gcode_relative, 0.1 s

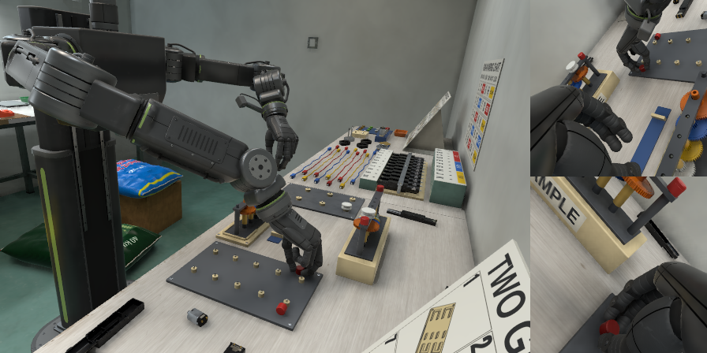R 670 -152 18, 0 0 -100, 98 18 0, 9, tips 13 29 104, 20 51 105, 5 50 105, -9 33 53, -18 33 49. L 518 50 137, -8 -11 -99, -84 54 0, 18, tips 13 -24 104, 20 -55 106, 5 -55 105, -8 -34 55, -18 -33 50. Base. Camera 829 -677 377, -39 86 -33, 90 43 6

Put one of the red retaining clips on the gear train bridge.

T1 G91 G1 X-0.3 Y0.2 Z1.2 A0.0 B0.0 C0.0 S0.0
T1 M100 (middle) 0.2 -1.3 0.0
T1 M100 (ring) 0.0 1.2 -1.2
